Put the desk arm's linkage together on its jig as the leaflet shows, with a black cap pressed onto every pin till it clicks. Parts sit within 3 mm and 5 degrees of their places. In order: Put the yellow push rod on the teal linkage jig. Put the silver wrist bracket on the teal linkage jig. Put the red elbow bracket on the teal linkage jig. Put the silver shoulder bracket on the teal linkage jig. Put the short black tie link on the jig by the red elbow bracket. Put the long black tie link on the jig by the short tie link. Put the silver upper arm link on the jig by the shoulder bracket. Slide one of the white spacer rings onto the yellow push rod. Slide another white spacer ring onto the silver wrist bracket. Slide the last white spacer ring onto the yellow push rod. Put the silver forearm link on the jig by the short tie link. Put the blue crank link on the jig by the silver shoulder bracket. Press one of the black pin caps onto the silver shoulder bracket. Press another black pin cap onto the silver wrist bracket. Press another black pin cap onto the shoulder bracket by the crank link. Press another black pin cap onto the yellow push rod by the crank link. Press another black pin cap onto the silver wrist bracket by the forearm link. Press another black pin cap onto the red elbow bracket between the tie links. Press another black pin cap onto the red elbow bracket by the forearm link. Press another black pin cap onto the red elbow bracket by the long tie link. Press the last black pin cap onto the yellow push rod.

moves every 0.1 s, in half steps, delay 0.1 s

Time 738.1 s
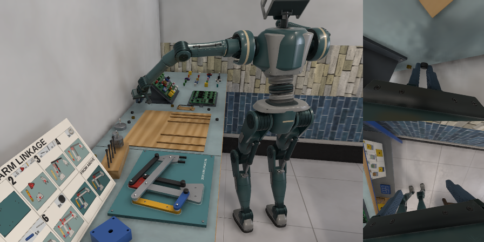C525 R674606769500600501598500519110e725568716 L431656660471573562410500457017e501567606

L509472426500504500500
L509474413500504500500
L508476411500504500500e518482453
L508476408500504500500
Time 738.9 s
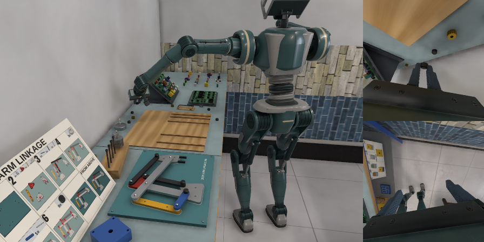C525 R674606769500600501598500519110e725568716 L434646626475573563407501462017e507560590

L502498491
L500500500
hold
B499500501
B496502510
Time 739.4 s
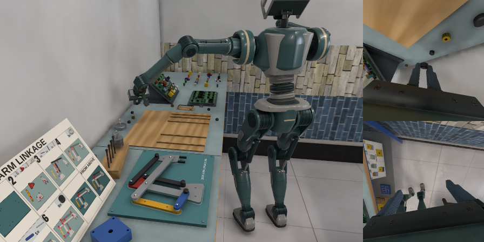C525 R674606769500600501598500519110e725568716 L434646625475573563407500463017e508560590

B491505526
B484508544
B479510557
B477511562
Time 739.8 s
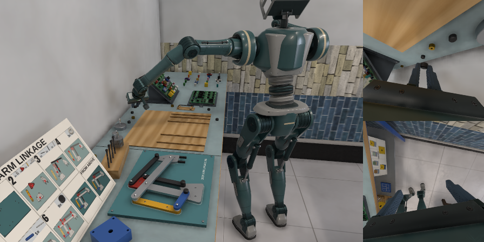C525 R659606767500600500596500528110e712568719 L433646602469573560411500454017e511560569

B478511561
B481509553
B486507540
B492504523
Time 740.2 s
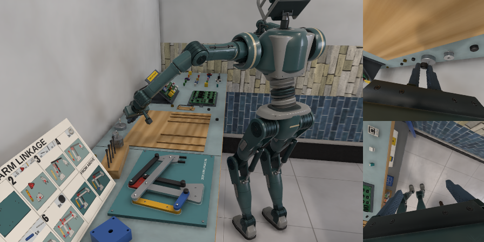C525 R632606758500600501590500544110e694568721 L438646557459573555420501440017e519560541

B496502512
B495504517
B491509533
B486514550
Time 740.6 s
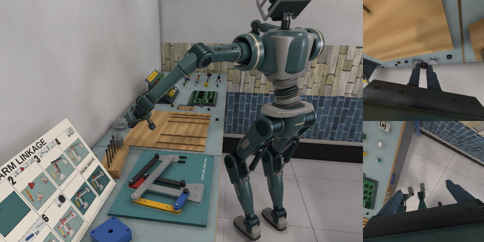C525 R623606756500600500587500549110e686568722 L441646544456573552424500435017e523560531

B482517560
B481517563
B483516559
B486513549
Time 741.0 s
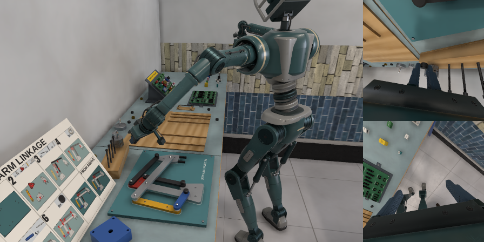C525 R595606741500600501577500564110e662568719 L453646501448573544437501423017e536560502

B490509534
B496504516
B498504511
B496508523
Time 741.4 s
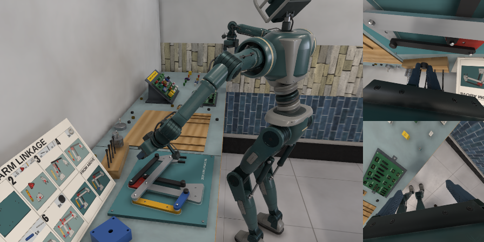C525 R582606733500600501571499570110e653568717 L461646481444573539443501418017e542560492

B492514542
B488519556
B487522562
B487522561
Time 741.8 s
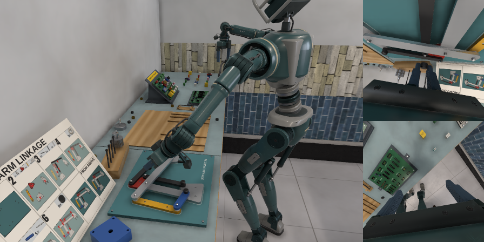C525 R562606718500600500561500579110e632568711 L475646453439573531455500411017e556560471

B489519554
B491514541
B495507523
hold
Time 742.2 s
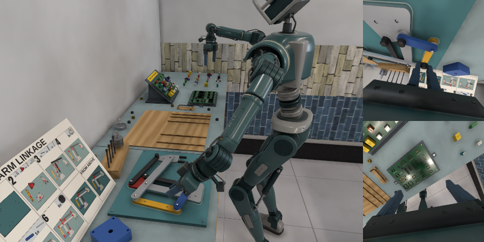C525 R542606698500600501549499587110e615568703 L495647423435573522468501405017e571560456

hold
hold
hold
hold
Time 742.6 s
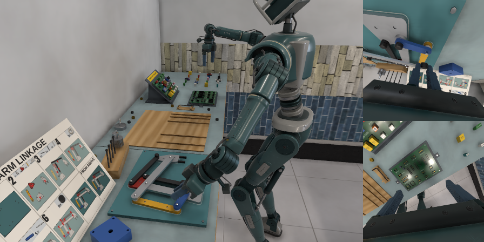C525 R542606699500600501549500587110e615568704 L496646423435573522468500405017e570560456

L500500500
hold
hold
L500510500
L500516500
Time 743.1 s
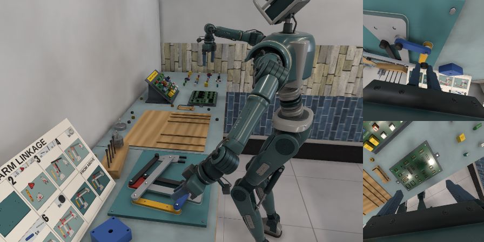C525 R542606699500600501549500587110e615568704 L496647423435573522469500405017e570560456

L500512500
hold
hold
hold
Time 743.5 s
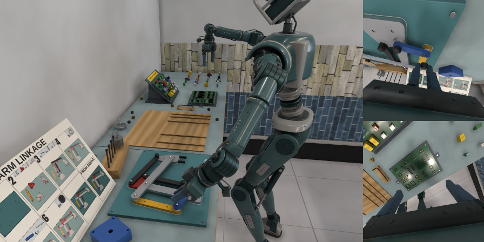C525 R542606699500600501549500587110e615568704 L496649423435573522468500405017e569561456

hold
L503506500
L503512500498500499500
L500514500
L501516498
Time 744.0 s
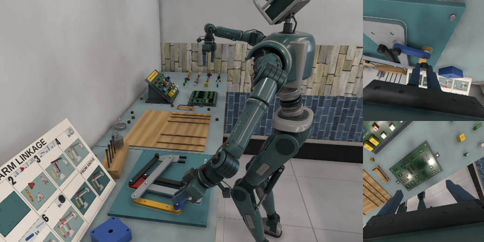C525 R542606699500600501549500587110e615568704 L496650423436574521469500405017e569562456

L500516500
L500514500
L500512500
L501510498
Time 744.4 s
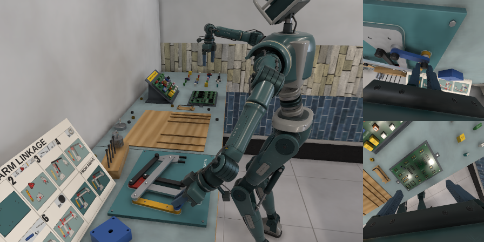C525 R542606699500600500549500587110e615568704 L496653423436574521468500405017e568565457

L500506500
hold
hold
L500510500
L497516500
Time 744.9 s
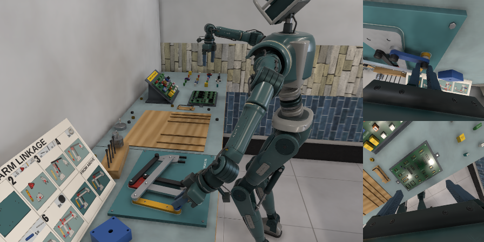C525 R542606699500600500549500587110e615568703 L496654423435573521469500405017e567565457

hold
hold
L500506500
L503500500
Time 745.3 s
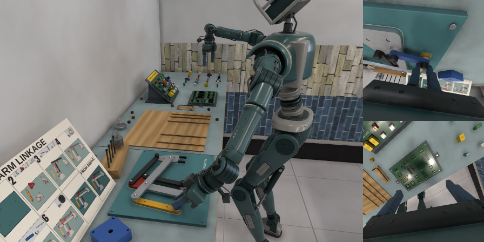C525 R542606699499600500549500587110e615568704 L496654423435573521469500405017e567566457

L503498500
hold
hold
hold
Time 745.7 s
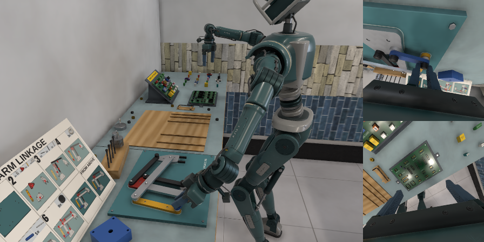C525 R542606699500600501549500587110e615568704 L496654423436574521468500405017e567565457

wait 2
L500500500500500500515
L500500500500500500509
hold
L500500500
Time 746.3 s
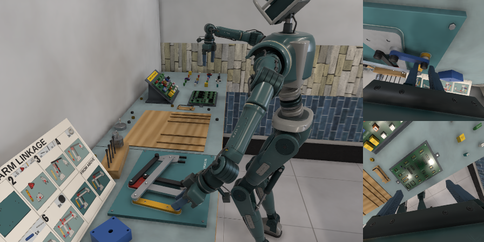C525 R542606699500600501549500587110e615568704 L496654423436574521469500405026e567565457

L500496500
L502476504500500497500
L504458508
L502466507e529478495
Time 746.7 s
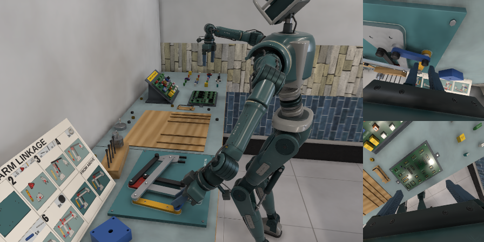C525 R542606699500600501549500587110e615568704 L497650424437574521469500405026e570561456

Le532504494
Le529522492
L501504498e528524494
L503502500e526522495
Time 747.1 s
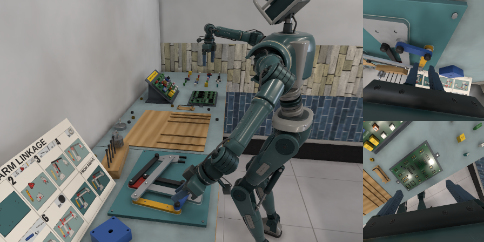C525 R542606699500600500549500587110e615568703 L496648424436574521468500405026e576563455

Le526524495
L502500501501500498500e526526495
Re499500502 Le524528498
L501502498e524530501
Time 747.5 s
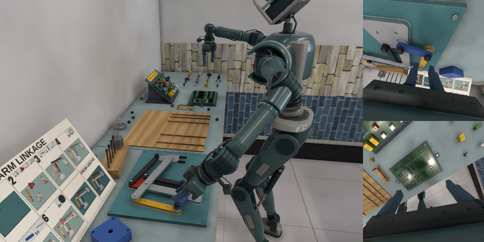C525 R542606699500600500549500587110e615568704 L497648424437574521468500405026e582569454

L500502500e524534501
Le523534503
L502502501e519534502
L502500504500500500506e516528502
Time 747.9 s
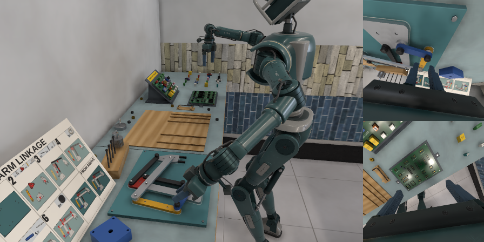C525 R542606699500600500549500587110e615568704 L496648424437574521468500405026e586576454

L505494526499500494500e529504502
L506484558496498489500e531460496
L511484584494496485500e531428496
L513490598495496484500
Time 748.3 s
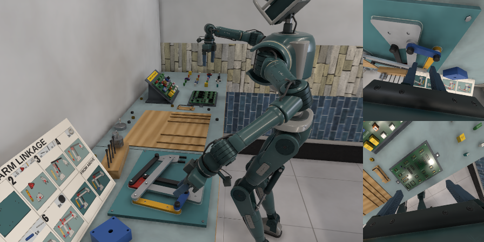C525 R542606699500600501549500587110e615568704 L498646435441579518470499405032e592570454

L515496602496496482500
L516500606496498482500
L517502609496498482500
L519504606496496482500e444418520
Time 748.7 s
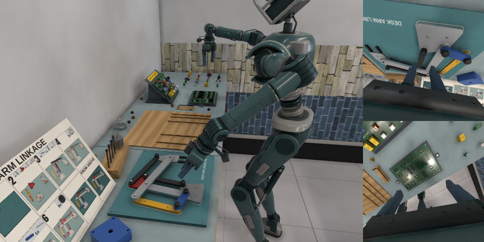C525 R542606699500600501549500587110e615568704 L502645457451586514472500404032e587550456

L521506604497496480500e442432523
L522504603497496480500e444450523
L523504604496496482500e444460523
L525504608496494482500e455482516
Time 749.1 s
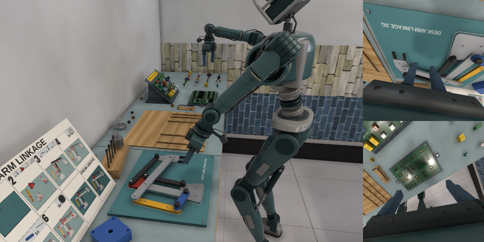C525 R542606699500600501549500587110e615568704 L507646480463592511474501403032e575538461

L527504609497494480500e466510504
L526502606496494482500e471530495
L528502605496496482500
L529502606496496482500
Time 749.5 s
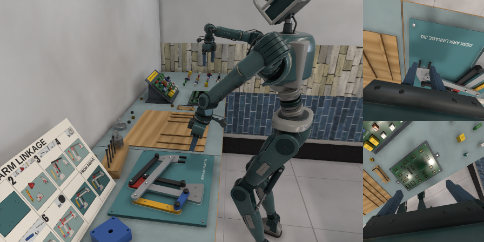C525 R542606699500600501549500587110e615568704 L513646503476597507478501402032e567543461

L531502607497496480500
L531502607497496480500
L534502607497496480500
L536502607497496480500
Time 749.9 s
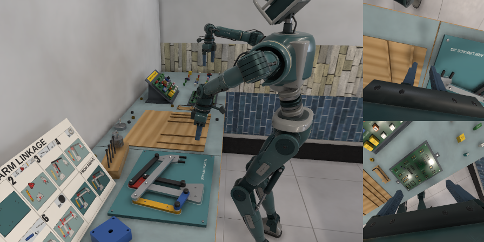C525 R542606699500600501549500587110e615568704 L520647526490599504481502402032e554559462

L536502607498496483500
L534502607498496486500
L534502607499498492500
L534502607e434596583
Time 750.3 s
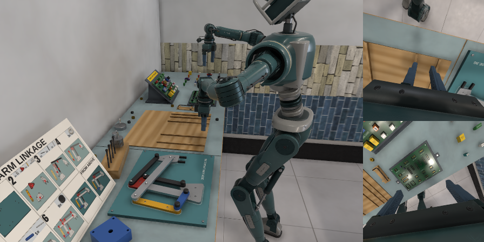C525 R542606699500600501549500587110e615568704 L528647549500600502484502401032e538583474

L536502607e437580595
L535500605e444572606
L538500605e454568616
L538502605e463560620
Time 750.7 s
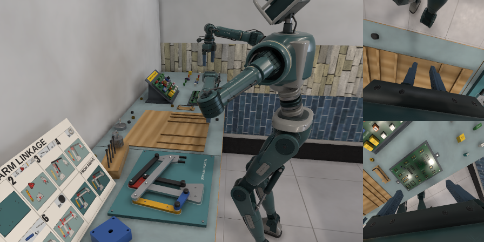C525 R542606699500600501549500587110e615568704 L536647572500600502484502401032e526599496

L539502603
L540504602e477528618
L538514595e483512611
L534524587
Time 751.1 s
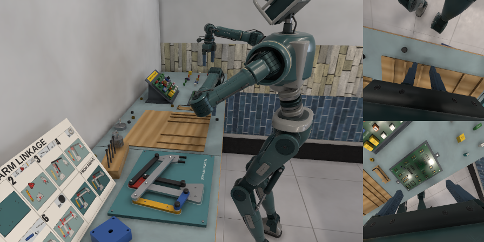C525 R542606699500600501549500587110e615568704 L545648594500600502483502401032e521606522

L529540568
L520554546
L510546523
hold
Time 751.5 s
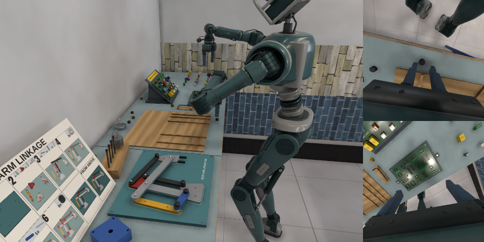C525 R542606699500600501549500587110e615568704 L549657604500600502483502401032e523611533

L500504500
hold
hold
L500506500
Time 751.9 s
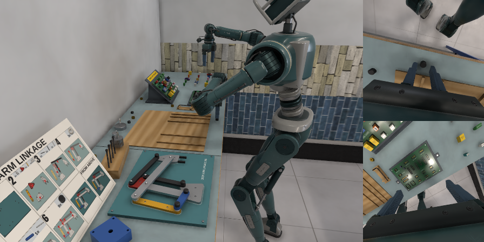C525 R542606699500600501549500587110e615568704 L549658604500600502483502401032e524612532

L500516500
L500524500497500500500
L500524500497500500477
L502518501
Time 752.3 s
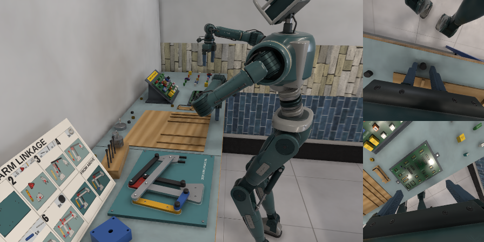C525 R542606699500600501549500587110e615568704 L549662604500600501483501401030e525613533

hold
L500502500
hold
hold
L498476499
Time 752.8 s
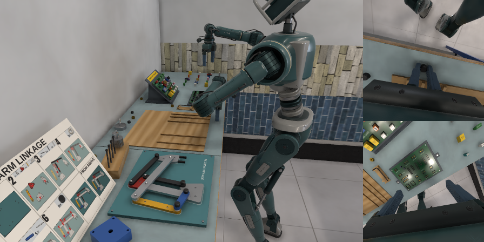C525 R542606699500600501549500587110e615568704 L550663604500600501483501401017e525613532

L496452495
L487444475500504500500
L475450453500510500500
L463464431500514500500
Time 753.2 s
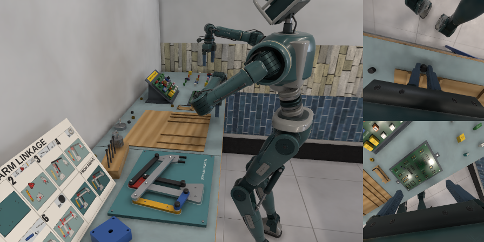C525 R542606699500600500549500587110e615568704 L548654601500600502481501402017e522608528

L455478417500516500500
L450490408500518500500
L449496402498520499500
L449500400498520499500
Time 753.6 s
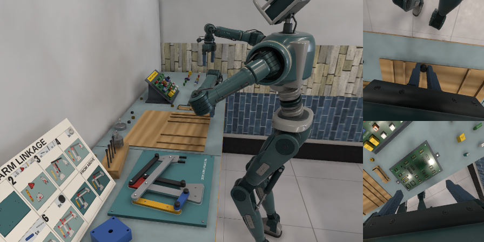C525 R542606699500600500549500587110e615568704 L537650583500600502469502405017e522600505

L449500400498520499500
L447500398500520500500
L446498400500520500500
L447498401499520502500
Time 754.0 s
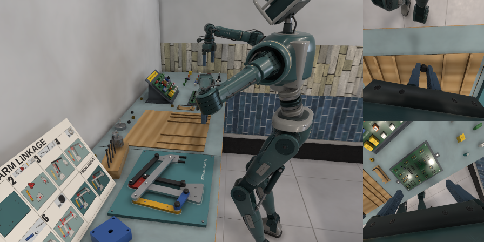C525 R542606699500600500549500587110e615568704 L526650561500600502455501411017e531587483

L447498401499520502500
L446500400498518499500
L446500400498520499500
L446500400500520500500
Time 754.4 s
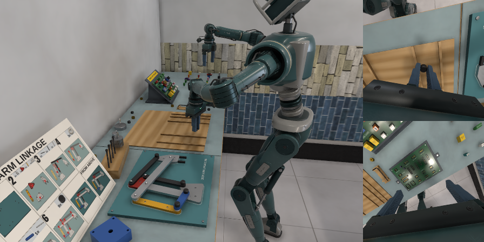C525 R542606699500600500549500587110e615568704 L514650540501600501443501418017e541575470

L447498401500520500500
L447498401500520500500
L447498401500520500500
L446500400499520502500
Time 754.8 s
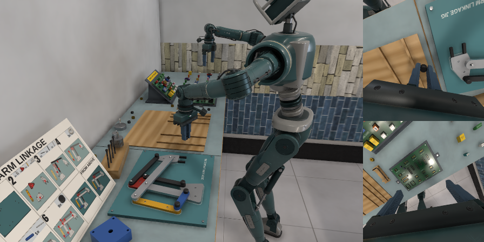C525 R542606699500600500549500587110e615568704 L502650519501600501431501427017e549567464

L449500402499520502500
L456498416500518500500
L465498435500514500500
L476500456499510502500
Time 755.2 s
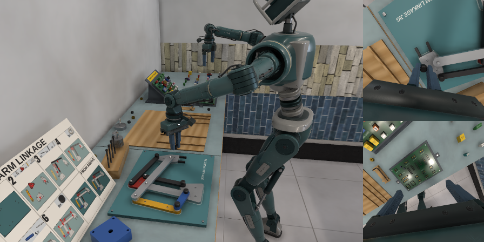C525 R542606699500600501549500587110e615568704 L492650499501600500422501437017e551564463

L485500471499506502500
L494500485
L498500496
hold
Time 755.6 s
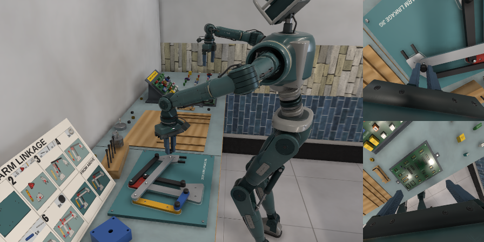C525 R542606699500600501549500587110e615568704 L489650494500600500420500440017e551564463

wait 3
L499500502
hold
L499500502
hold
hold
L500506500501500498500
L500512500
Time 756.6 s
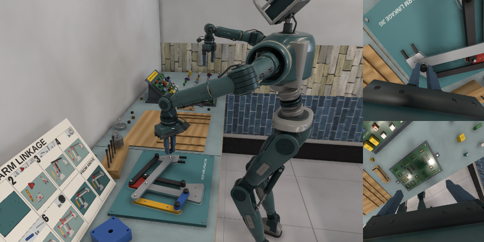C525 R542606699500600501549500587110e615568704 L489650494500600500420500440017e550564463

L500514500
L498514499
L498514499
L500514500
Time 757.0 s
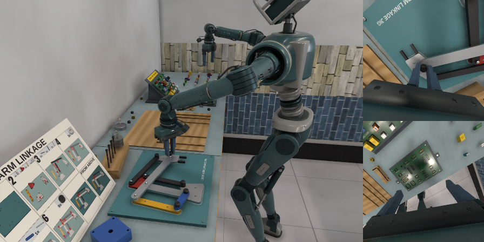C525 R542606699500600501549500587110e615568704 L488653494501600500420501440017e549566464

L500512500
L500512500
hold
hold
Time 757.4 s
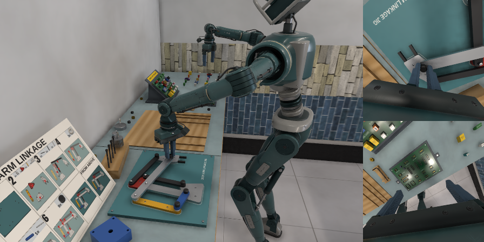C525 R542606699500600500549500587110e615568704 L489655494501600500420501440017e549566464

hold
L499510502
L499516502
L499516502
L499514502
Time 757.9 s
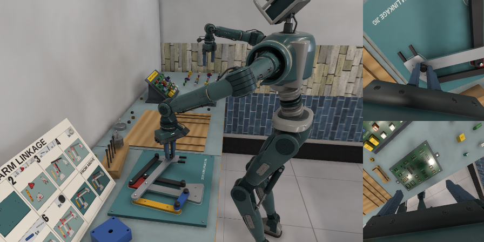C525 R542606699499600500549500587110e615568704 L489655494500600500420500440018e549566464

L499506502
L499498502
L499496502
L499494502
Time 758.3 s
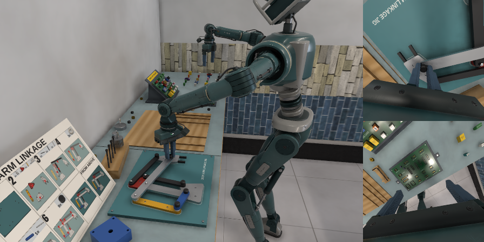C525 R542606699500600501549500587110e615568704 L489655494501600500420501440017e549566464

hold
hold
hold
hold
L500500500500500500515
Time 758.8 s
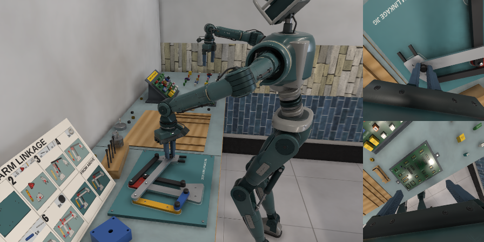C525 R542606699500600501549500587110e615568704 L488655494501600500420501440017e549566464

L500502500500500500509
hold
hold
L502496501
